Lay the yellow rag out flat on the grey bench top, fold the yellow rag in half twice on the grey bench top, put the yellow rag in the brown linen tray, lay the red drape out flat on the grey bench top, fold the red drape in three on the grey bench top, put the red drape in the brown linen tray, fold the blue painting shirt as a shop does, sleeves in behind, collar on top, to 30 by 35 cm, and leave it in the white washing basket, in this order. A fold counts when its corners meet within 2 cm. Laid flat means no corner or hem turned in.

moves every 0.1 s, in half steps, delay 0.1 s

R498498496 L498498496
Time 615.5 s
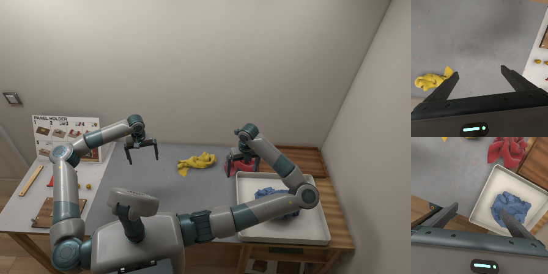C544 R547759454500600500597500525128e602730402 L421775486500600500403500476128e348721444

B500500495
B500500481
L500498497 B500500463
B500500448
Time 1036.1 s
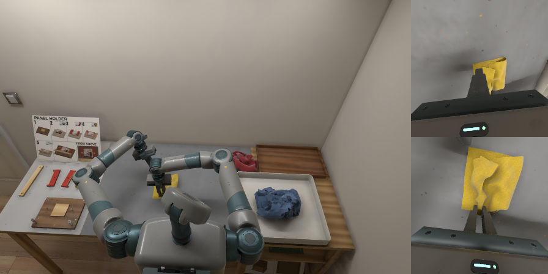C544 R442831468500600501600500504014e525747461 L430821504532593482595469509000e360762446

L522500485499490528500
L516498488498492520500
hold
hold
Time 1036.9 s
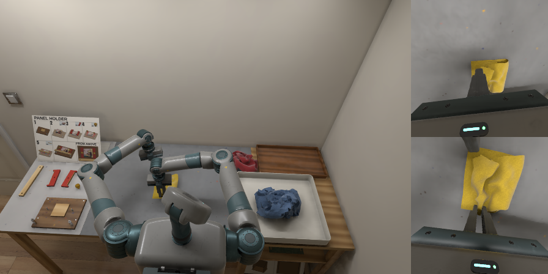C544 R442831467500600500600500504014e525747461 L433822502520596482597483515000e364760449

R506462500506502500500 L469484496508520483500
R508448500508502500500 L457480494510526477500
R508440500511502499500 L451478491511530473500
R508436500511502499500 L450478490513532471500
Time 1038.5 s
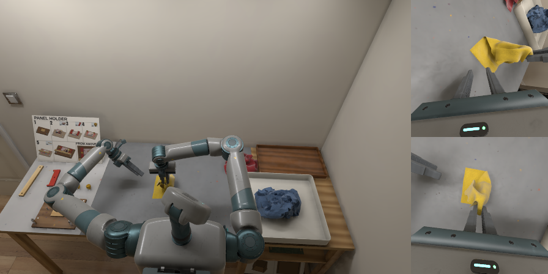C544 R450796468500599515600500501014e534723461 L409812491563577489561442446040e336765420

R528444501503502500500 L480486463528524472500
R527444500506502500500 L483486463528524472500
R525442496 L484486464528522472500
R525440493503502500500 L486486465528522472500e480500457
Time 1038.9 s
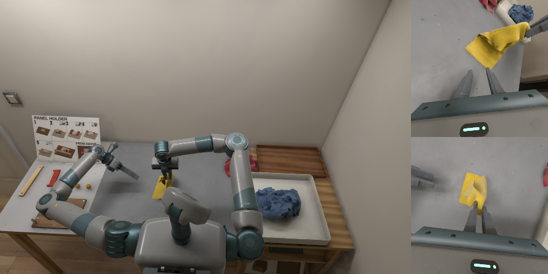C544 R454788468500599517600500500014e539717460 L405811485573567491543444429040e331766410

R525440493 L491484468530520473500
R527440494500502500500 L496484469531520472500
R527438497 L501482472531518472500
R525434499500502500500 L503482473531518472500
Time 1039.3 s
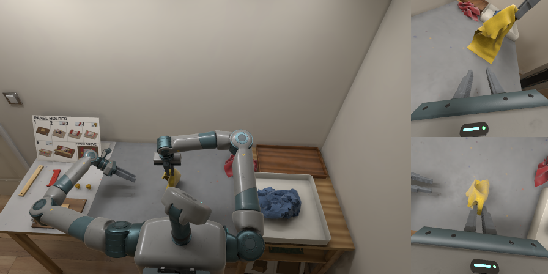C544 R458778468500598517600500499014e543711458 L403808480582556492526451416040e327765403

R525434499500502500500 L504482474534516471500
R525432499 L504484474534516471500
R525432496500502500500e519462485 L506484473534514471500
R525432496500502500500 L509484476534512471500
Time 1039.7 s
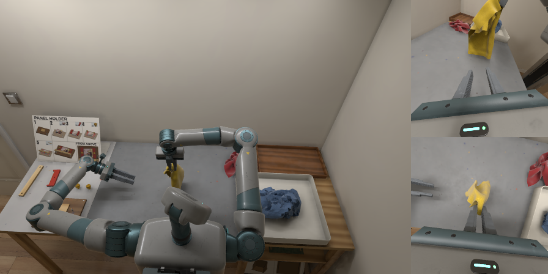C544 R463766468500598517600500498014e547704456 L404806475590542494509467406040e325767397

R522430496 L512482475536512473500
R521430498500502500500 L516482477536510473500
R522430496500502500500 L517480478536510473500
R521432495 L520482478534508471500
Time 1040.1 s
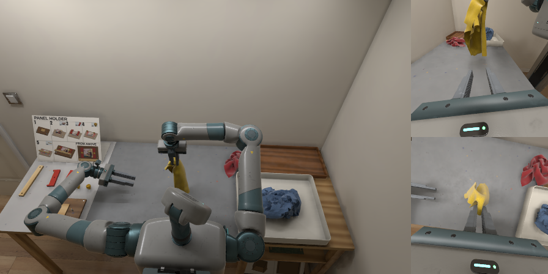C544 R466755468500599517600500497014e550698453 L406803472596529495499486401040e324769393

R518444495500502500500 L519484482529506477500
R513458495 L515488487520504483500
R508474497 L510492492512502490500
hold
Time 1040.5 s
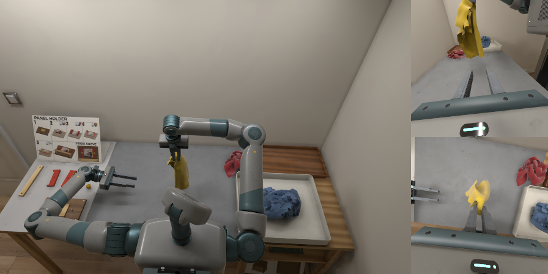C544 R468748467500599517600500496014e552695451 L408802470598519496496499400040e324771391

hold
hold
hold
hold
